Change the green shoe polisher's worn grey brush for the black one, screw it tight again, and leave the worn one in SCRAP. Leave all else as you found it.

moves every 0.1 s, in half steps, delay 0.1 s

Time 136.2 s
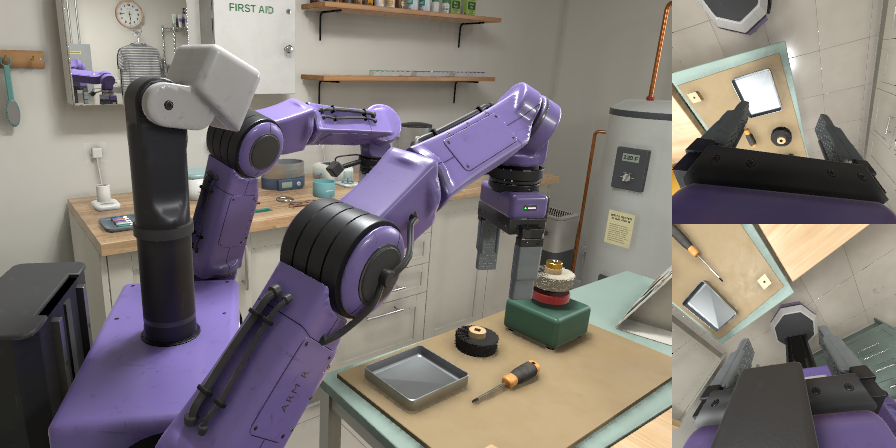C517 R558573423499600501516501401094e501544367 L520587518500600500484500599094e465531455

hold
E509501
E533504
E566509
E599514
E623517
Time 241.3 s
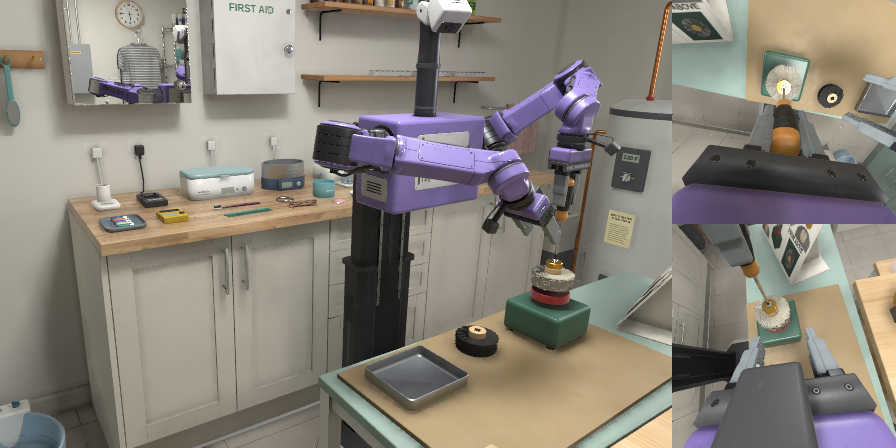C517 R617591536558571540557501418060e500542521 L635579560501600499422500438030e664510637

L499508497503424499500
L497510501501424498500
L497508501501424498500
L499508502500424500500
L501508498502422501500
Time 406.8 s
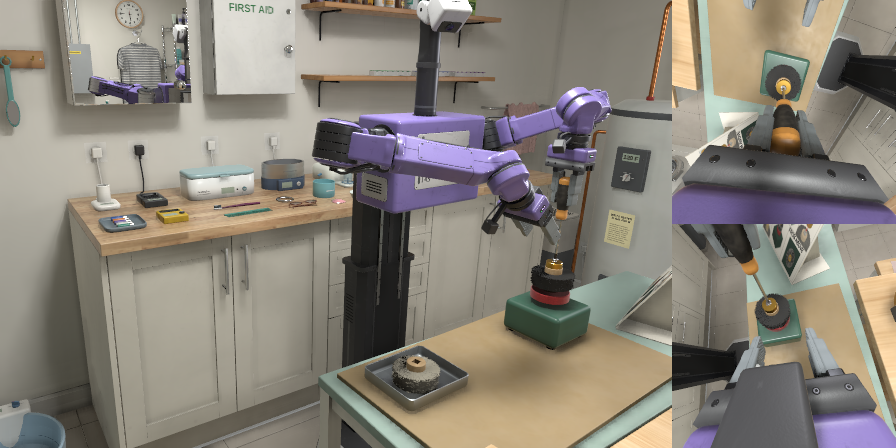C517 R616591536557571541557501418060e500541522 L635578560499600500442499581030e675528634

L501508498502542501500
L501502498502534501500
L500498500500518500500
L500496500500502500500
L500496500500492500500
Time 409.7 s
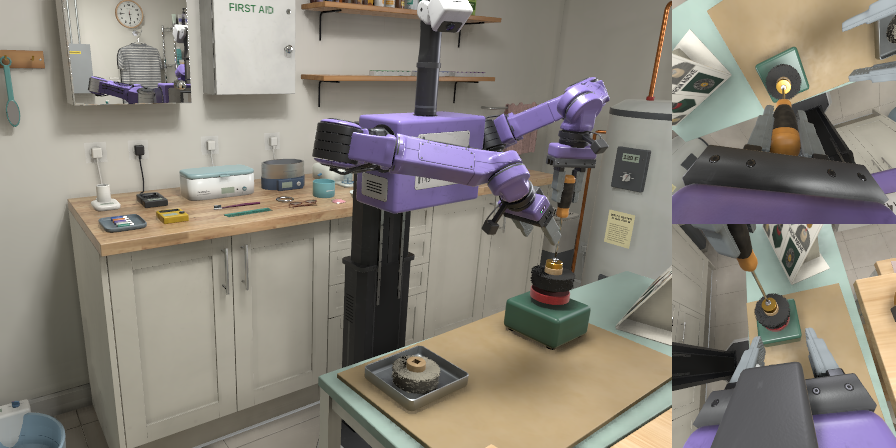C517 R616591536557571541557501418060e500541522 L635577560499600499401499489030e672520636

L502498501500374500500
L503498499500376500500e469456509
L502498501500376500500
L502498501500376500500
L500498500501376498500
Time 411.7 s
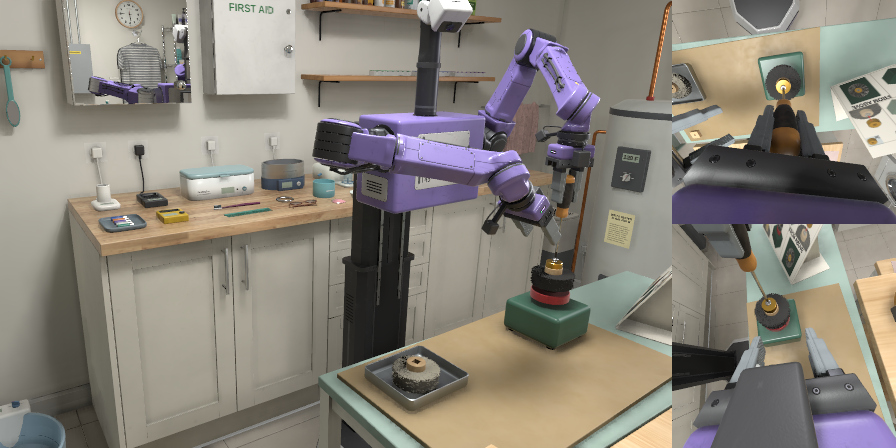C517 R616591536557571541557501418060e500541522 L634577560500600502593499536030e633490637

hold
hold
hold
hold
hold
hold
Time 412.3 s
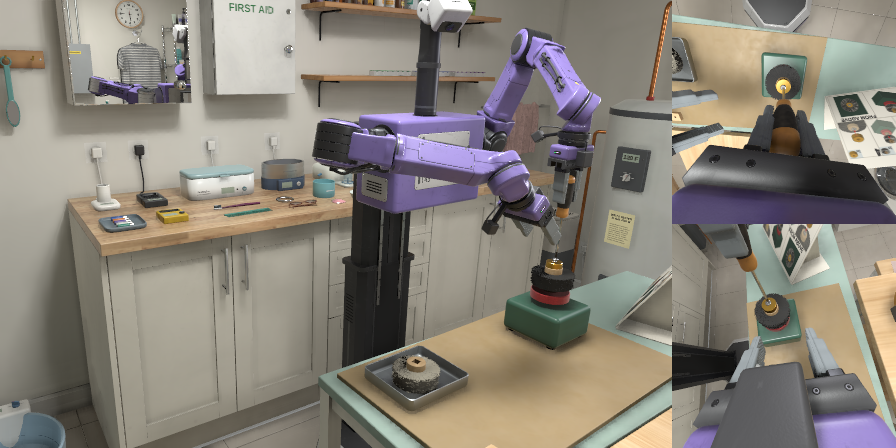C517 R616591536557571541557501418060e500541522 L635577560500600502587499550030e631489637

hold
hold
L497498501
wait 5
L500500500
L500502500
L500506500
L502506501
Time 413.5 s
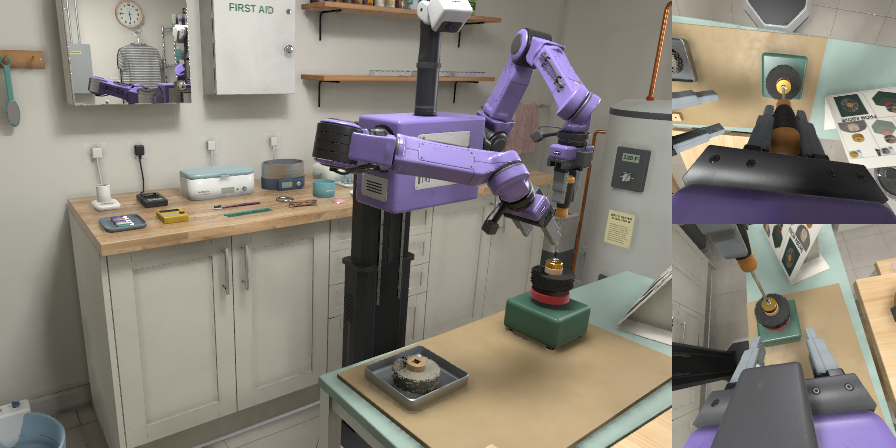C517 R616591536557571541557501418060e500541522 L634577560500600501587499549030e631489637

L502506501
L502506501
L500506500
L500506500
L500508500
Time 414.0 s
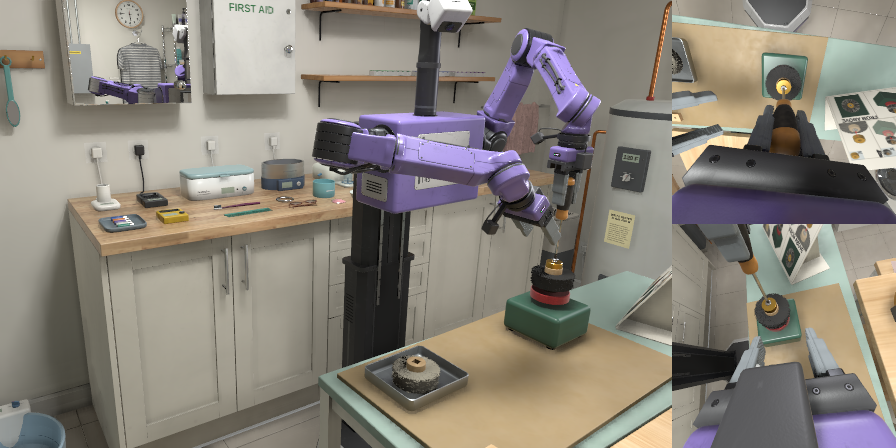C517 R616591536557571541557501418060e500541522 L634578560500600501587500549030e631490636

L500506500
hold
L502504501
hold
L502506501
hold
L500508500
L502508501500512500500
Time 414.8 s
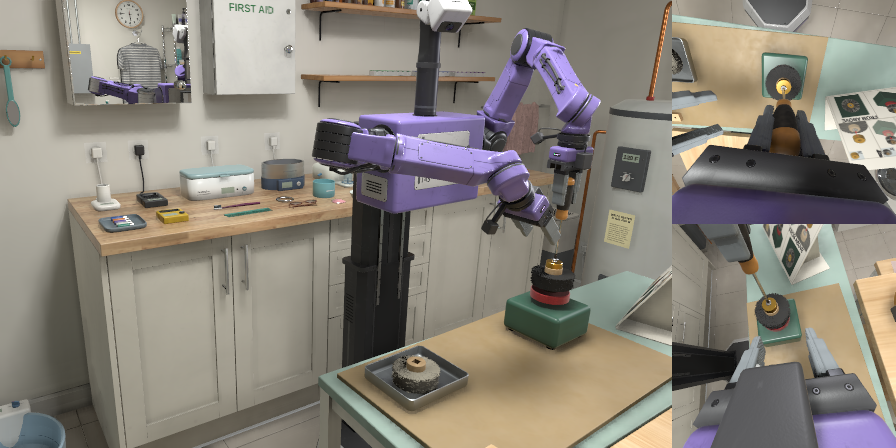C517 R616591536557571541557501418060e500541522 L634578560500600501587500549030e631490636

L502508501500536500500
L502508501500558500500
L503508499502572501500
L503508499502576501500
L503508499502578501500
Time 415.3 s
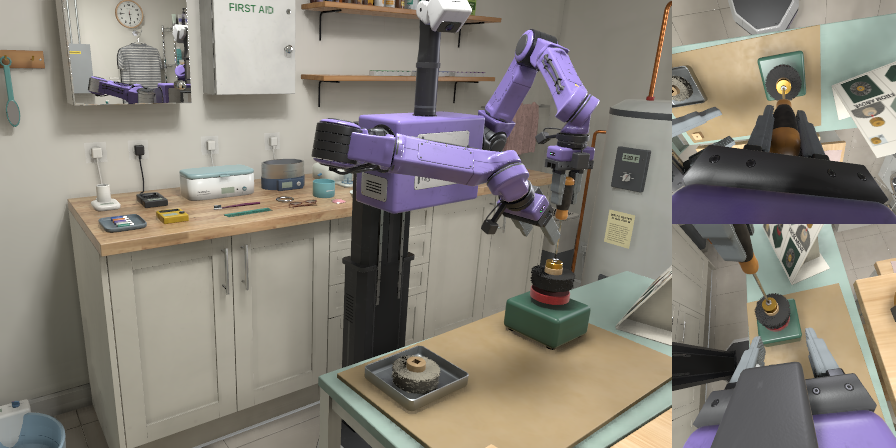C517 R616591536557571541557501418060e500541522 L634578560501600501598499522030e635490637

L502508501500580500500
L502508501500580500500
L502508501500582500500
L503508499502580501500
L503508499502580501500
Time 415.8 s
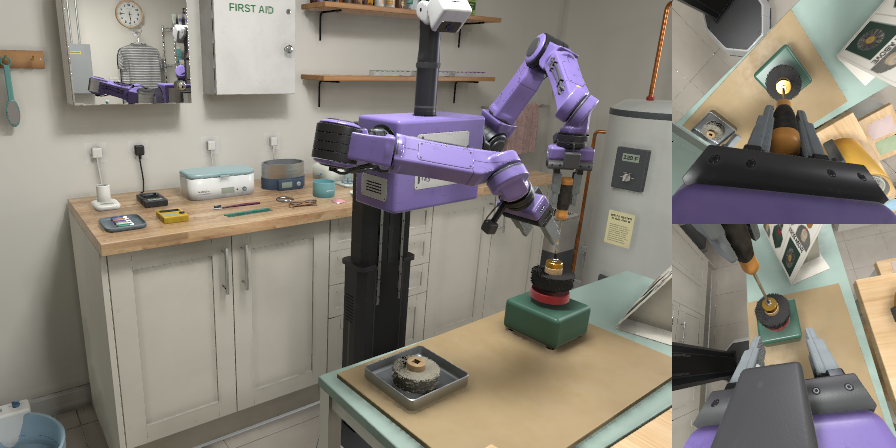C517 R616591536557571541557501418060e500541522 L634578560501600501595499469030e643493638

L501508498502580501500
L500508500500580500500
L500508500500582500500
L500508500500582500500
L501506498502580501500
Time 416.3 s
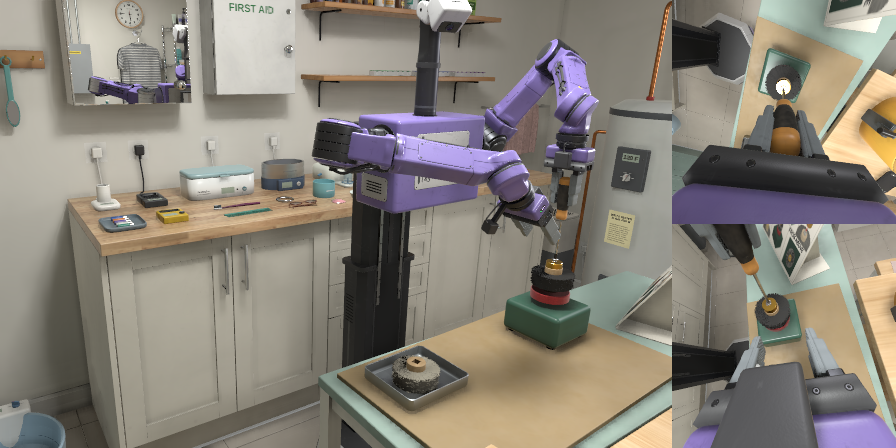C517 R616591536557571541557501418060e500541522 L634578560502600500565499424030e650497638

L501508498502580501500
L501508498502580501500
L503508504499580502500
L503508504499580502500
L503508504499580502500
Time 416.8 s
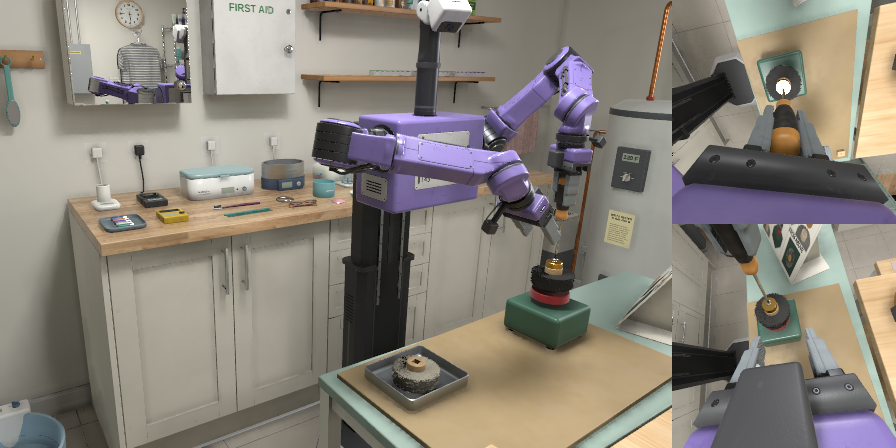C517 R616591536557571541557501418060e500541522 L634578560502600500517499401030e657502638

L501508498502582501500
L503508499502582501500
L503508499502582501500
L501508498502580501500
L499508502500580500500
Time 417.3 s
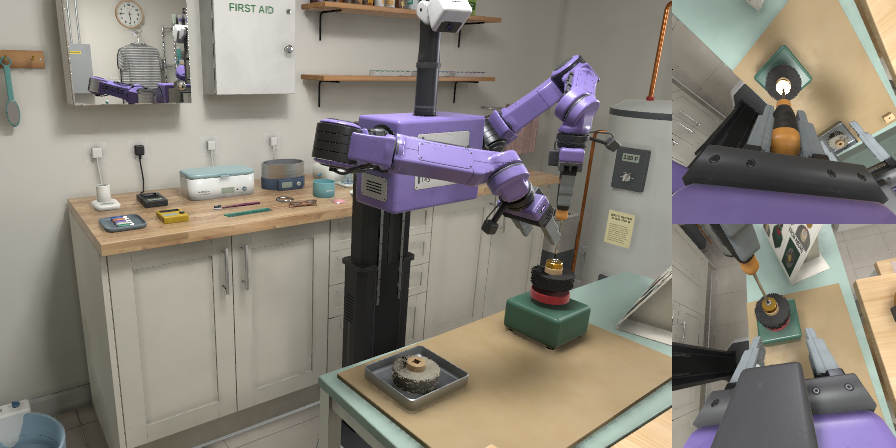C517 R616591536557571541557501418060e500541522 L635578560501600499463499407030e663507638

L499508502500580500500
L501508503500580500500
L503508499502580501500
L503508499502580501500
L503508499502580501500
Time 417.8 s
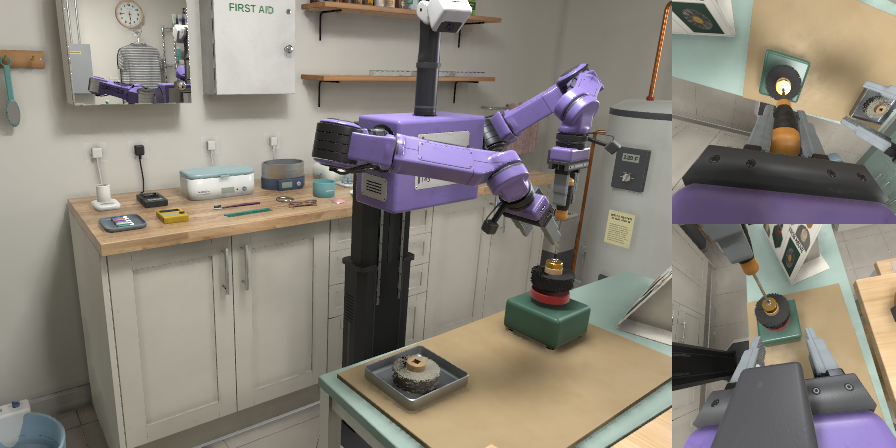C517 R616591536557571541557501418060e500541522 L635578560501600499421500439030e667512637

L501508498502580501500
L501508503500582500500
L501508503500582500500
L501508503500582500500
L503508499502580501500
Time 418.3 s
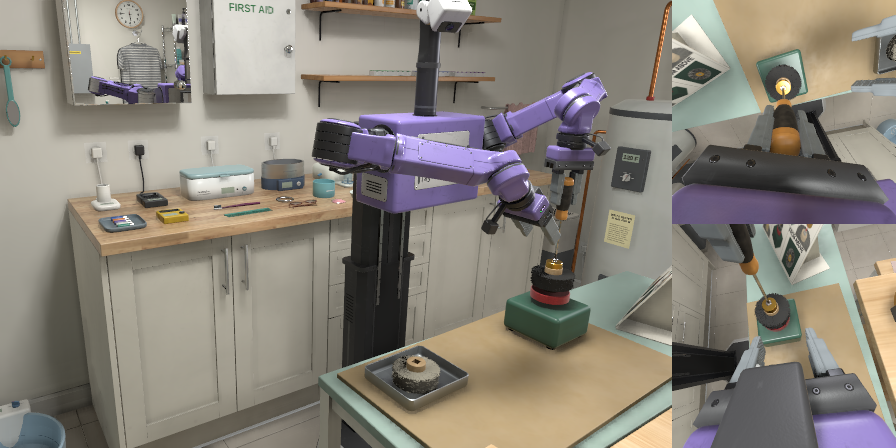C517 R616591536557571541557501418060e500541522 L635579560500600498401500489030e670518636

L503508499502580501500
L503508499502580501500
L501508503500580500500
L501508503500580500500
L501508503500580500500
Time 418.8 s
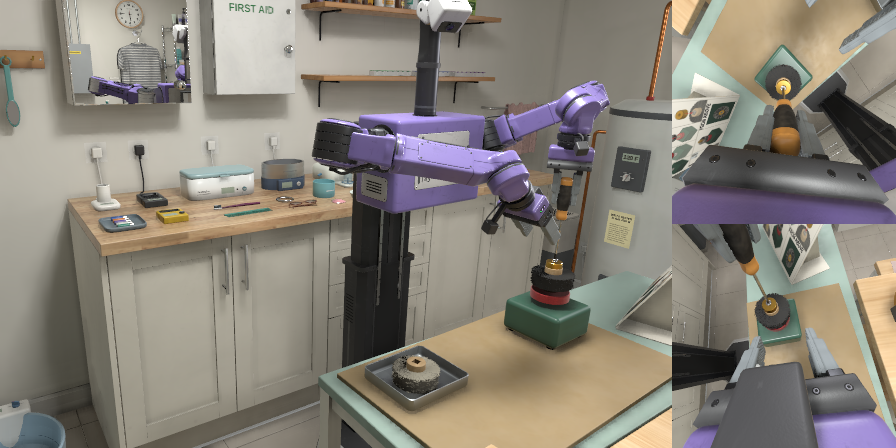C517 R616591536557571541557501418060e500541522 L635579560499600499409500542030e673523635

L503508499502580501500
L503508499502578501500
L500508500502578501500
L501504498502566501500
L503498499
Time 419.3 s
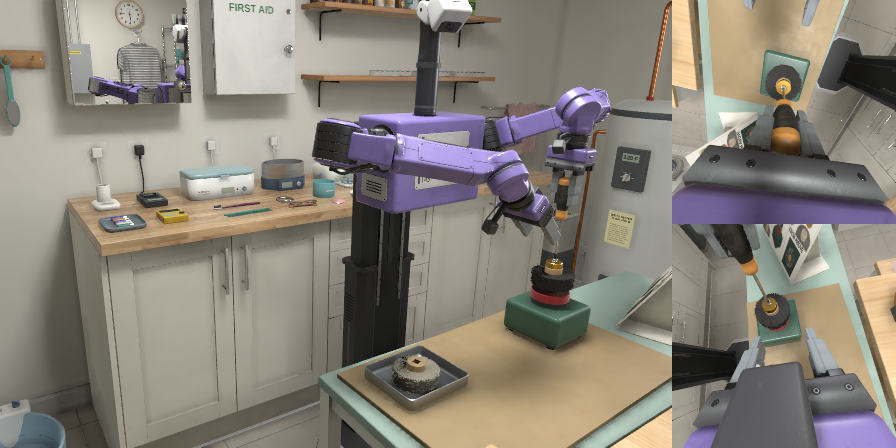C517 R616591536557571541557501418060e500541522 L635579560499600500439500579030e675528634

L503496499502516501500
L502496501500500500500
L502496501500494500500
L496494503499494497500
L497494501
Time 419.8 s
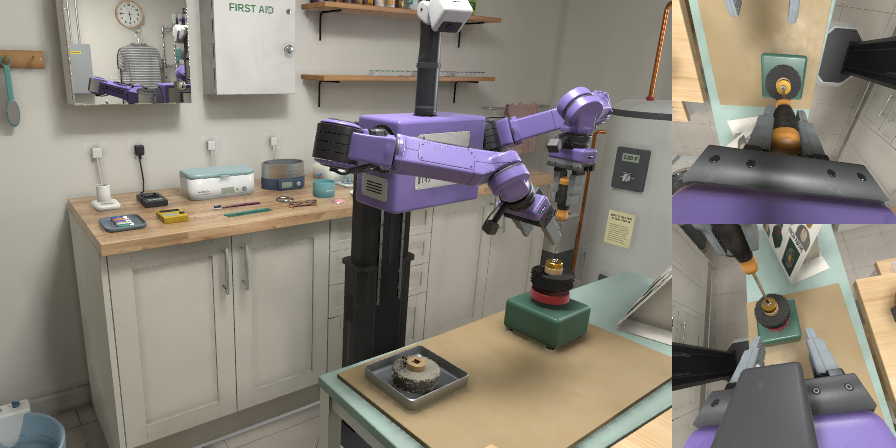C517 R616591535557571541557501418060e500541522 L635578560498600500452499588030e675529634

L497494501
L498494499
hold
hold
hold
